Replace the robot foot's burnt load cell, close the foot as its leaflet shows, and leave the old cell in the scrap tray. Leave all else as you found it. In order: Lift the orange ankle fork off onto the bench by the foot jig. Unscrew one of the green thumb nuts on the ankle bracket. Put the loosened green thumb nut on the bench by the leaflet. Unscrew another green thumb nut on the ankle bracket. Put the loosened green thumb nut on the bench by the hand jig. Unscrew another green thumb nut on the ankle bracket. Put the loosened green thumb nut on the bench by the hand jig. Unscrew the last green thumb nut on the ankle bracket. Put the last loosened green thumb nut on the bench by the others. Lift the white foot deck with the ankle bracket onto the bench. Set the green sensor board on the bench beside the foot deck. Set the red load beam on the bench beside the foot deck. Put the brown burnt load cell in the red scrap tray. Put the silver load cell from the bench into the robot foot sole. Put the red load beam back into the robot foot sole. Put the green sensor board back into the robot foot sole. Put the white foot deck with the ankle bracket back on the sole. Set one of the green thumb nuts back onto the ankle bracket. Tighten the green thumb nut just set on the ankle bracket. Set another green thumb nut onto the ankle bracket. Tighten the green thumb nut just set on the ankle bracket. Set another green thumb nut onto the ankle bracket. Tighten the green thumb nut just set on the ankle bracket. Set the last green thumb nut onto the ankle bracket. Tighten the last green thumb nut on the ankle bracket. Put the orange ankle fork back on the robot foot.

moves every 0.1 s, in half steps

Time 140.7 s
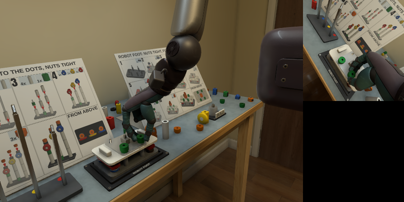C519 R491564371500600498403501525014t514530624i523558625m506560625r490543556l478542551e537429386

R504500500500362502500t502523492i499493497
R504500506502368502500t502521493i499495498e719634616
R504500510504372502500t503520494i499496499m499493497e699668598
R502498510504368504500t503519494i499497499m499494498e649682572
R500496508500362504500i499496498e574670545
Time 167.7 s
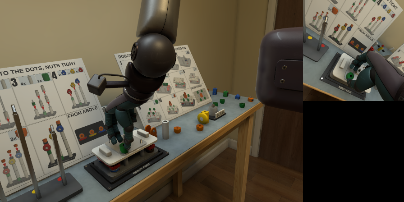C519 R480563363499600499442500582029t515525624i524569625m507568625r490541566l478539559e519429371

R510500496502650496500e439530451
R508500494502654496500e450540471
R508500492500656496500e462550494
R506502492498656498500e472556510
R506500492498656498500
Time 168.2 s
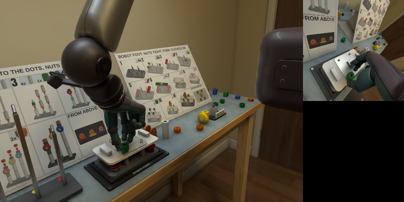C519 R481563363499600501544500590029t515525624i524568625m507568625r490541566l478539559e510437367

R504500492498656498500
R502500492498656498500
R502500494496656500500
R500502496496656500500
R500506498498650500500
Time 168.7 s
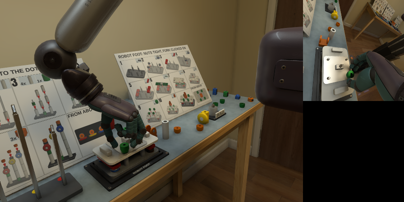C519 R482563362500600501600500503029t515525624i524568625m507568625r490541566l478539559e511447375

R500508498498636500500e547544571
R500510498498610500500e555546573
R500506500498572500500e545536557
hold
hold
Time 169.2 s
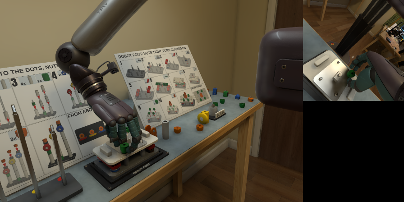C519 R481564362501600500584500446029t515525624i524568625m507568625r490541566l478539559e519454386

hold
hold
Rt500503500i500496500m500496500
Rt500504500i500495500m500495500
Ri500495500m500495500
R504498500t500504500i500495500m500496500
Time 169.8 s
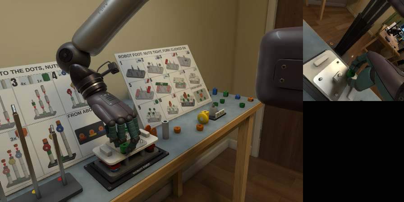C519 R481564362500600500584500446021t515528624i524564625m507564625r490541566l478539559e520454387

Rt500503500m500497500
Rt500504500
Rt501503499i500497499m500498499
Rt502516495i499491497m499492496r500500498l501501498
Rt503526490i498486495m499487494r500500497
Rt503526490l501501497
R502498500500498502500t504524491r500500497
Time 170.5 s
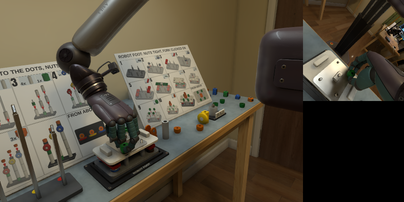C519 R481564362500600500584500446014t514532624i524561625m506560625r490541563l479540557e520454387

R502498500500482502500t503516495i498490497m500492497r500500497l500500498
R502498498500460500500t503515495i498491497m500493497l500500498
R502498498500426500500t503513496i498492497r500500497l500500498
R502498498500394500500t502512497i498492498m500495498l500501498
R504498498500370500500t501511497r500501497l500501498
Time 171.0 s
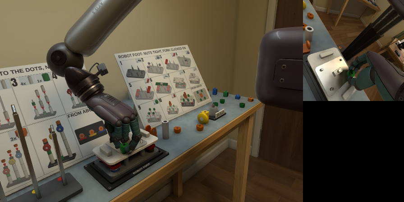C519 R481564362500600499597500477015t516531624i524561625m506560625r490541559l479540554e516453383

R504498498502358500500t500512497r500501497l500501498
R504498500502356500500t500513496i499491497l500501498
R504498500502354500500t500514496r500501498
R504498500500354500500t500513496
R504498502500354500500i498493497r500501499
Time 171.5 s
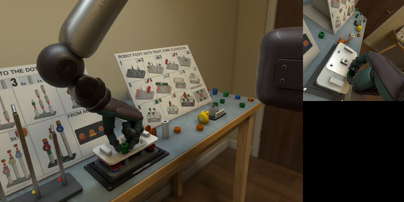C519 R482564362500600500572500569015t515531624i524561626m507560625r490542556l478542551e510446373

R504498502500354500500t501512496
R504498502502354500500
R504498502502354500500t502517495i499492498m499495498
R502498502502354500500t502522492i499490497m499493497e536456510
R502498502500354500500t502525491i499489496m499492497
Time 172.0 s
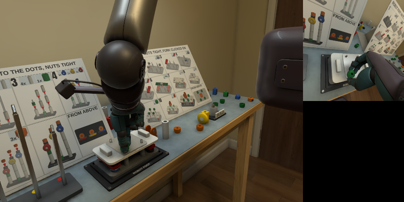C519 R482564362500600500478500598014t515530624i523560625m506559624r490542556l478542551e514435371

R502498502500354500500m500493497
R502498502500354502500t502522492e581480565
R502498500500354502500t502521493i498491497m500495498
R500498500500354502500t502519494i498493497m500496498r499501500
R500498500500354502500t502517495i498493498m500497499e637528608
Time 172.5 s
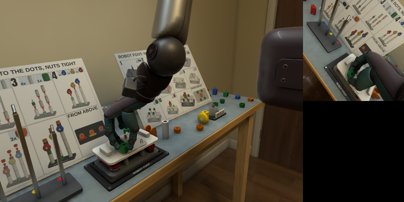C519 R481564362500600500405501532014t514530624i524560625m506558625r490543556l478542551e529431382

R502500500500354502500t501515496i499494498m500497499
R502500502500354502500t502515496m500497499
R502500506500354502500t503515496e667658618
R502498510502354502500t504514496i500496499m500497499
R500498510500356502500t503515496
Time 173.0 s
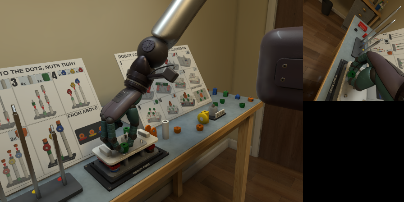C519 R481564361501600501424501435015t514530624i524559625m506559625r489543556l478542551e558451404

R498498508498356502500t502517495i499495498m500496498
R498498504496356500500i498493498m500495498
R498498502496356500500t499515495i498492497
R500498500496366498500i498491497
R502498500498382498500t498513496i498490497
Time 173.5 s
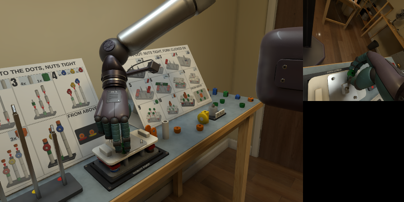C519 R481564362499600501514501401014t516532624i524561625m506560625r489543556l478542551e549470405

R502498500498418498500
R502498500498454498500
hold
R502500500500494500500
Rt499512496i498492497
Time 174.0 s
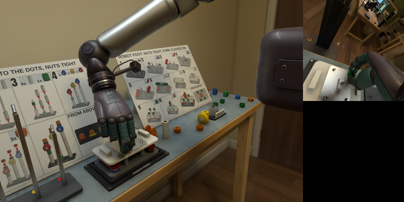C519 R481564362500600500548500413014t515532624i524561625m506561625r489543556l478542551e540471402

hold
R502498500t499507498i499495499m500497499
R502496500500504500500t500501500i500499500m500499500e510506504
R502494500500518502500t500498500i500502500m500502500
R502490500500542502500t500496500i500503500m500504500
R502488500500572502500t500494500i500507500m500508500r500499501l500499501
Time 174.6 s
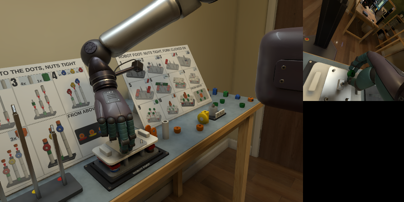C519 R481564362500600500541500409019t515529624i524563626m506563626r489543556l478542551e543471403

R502490500500606500500t500494500i500507499m500507499r500500503l500500503
R504494500500632500500t500498500i500504499m500504499r500498506l501498505
R504496500498648500500i500501500m500501500r500499503l501499503
R504496500498652502500r501497504l501498504
R502496498498650502500r500499505
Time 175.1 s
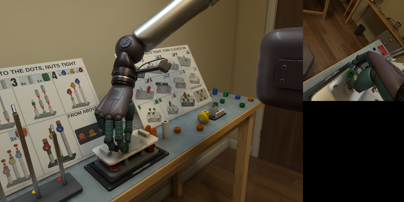C519 R481563362501600501457501410029t515525624i524569625m506569625r490541561l478540556e560462407

R502498496498646502500l501499503
R502498494498644502500r500500502l500500502
R502496498498644504500r500500501e347348382
R500492504500646504500l500500501
R502492512504648502500
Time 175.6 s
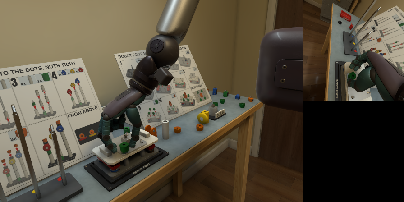C519 R481563360500600497401500488028t515526624i524569626m506569626r490540566l478539559e542434391

R504494516506648500500e355456370
R506496514506646498500e375480381
R508498510506644498500e395496395
R510498504504642496500t500499501e413508409
R508500500504644496500e427518427
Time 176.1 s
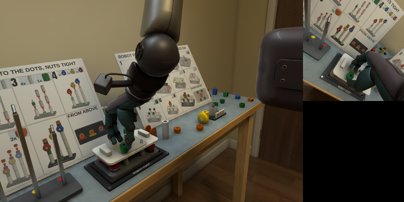C519 R480562363498600499437500578029t515525624i524569626m506569626r490540566l479539560e518429370

R508500496502648496500e443528451
R508500494500652498500t501501500e454538473
R510502494498656498500m500501500e466548496
R506500492498656498500e474554514
R504500490496656498500e484558528
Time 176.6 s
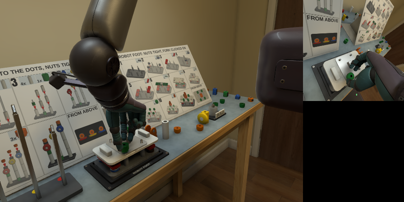C519 R481562363498600501536500593029t515524625i524568625m506569625r490540566l479539560e509435365

R504500492496656498500e492558536
R504500494496656498500
R502500494496656500500
R500502496496656500500
R500506496496650500500
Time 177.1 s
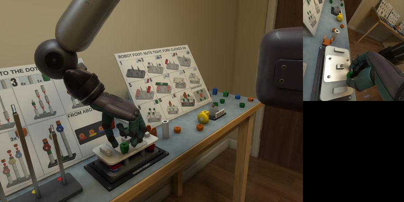C519 R482563363499600501599501512029t515525625i524569626m506569625r490540566l479539560e511445374

R500510496496636500500e553554583
R498508498498606500500e561554583
R500506500498568500500e547544563
hold
hold
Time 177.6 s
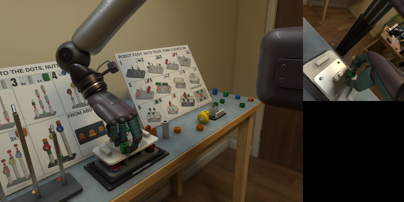C519 R482564362500600500585500447029t515525625i524569626m506569625r490540566l479539560e520454387

hold
hold
R502498498t500506500i500495500m500495500
Ri500494500
Rt500506500i500494500m500495500
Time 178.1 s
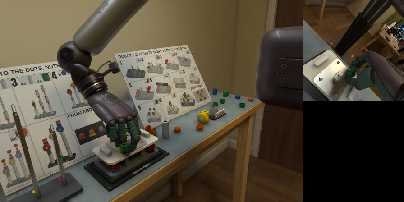C519 R481564362500600500584500445020t515529625i524564626m506565625r490540566l479539560e520454387

R502498498500496500500t500501500i500499500m500499500
R502498498500478500500t500510497i499496498m500496498r500500499l500500499
R502498496500454500500t501519493i498491497m500492497r500500497l501500497
R502498496500418500500t501516494i499492497m500494497
R504498496500388500500t501519493i499490497m500493497r500500497
